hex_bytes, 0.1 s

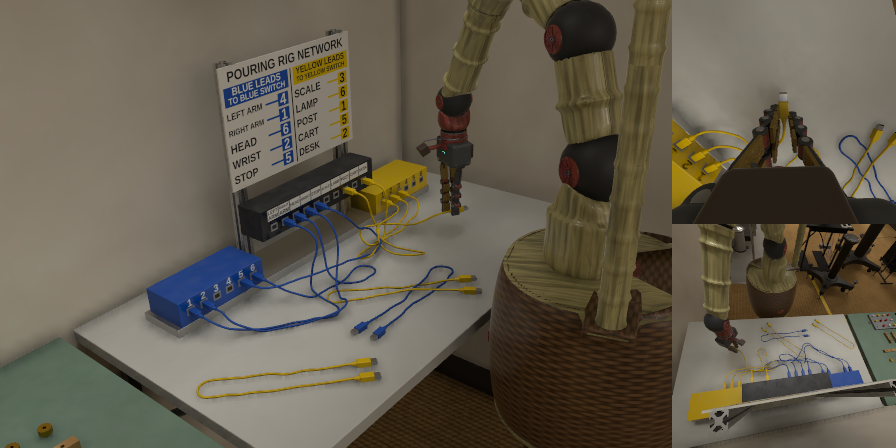R 253 781 1643, 1 100 0, 33 0 -94, 14. Base. Camera 864, -2 44 90, 100 6 0

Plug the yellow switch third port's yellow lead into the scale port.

7C37FD7CB7FF80171CF0F800800800
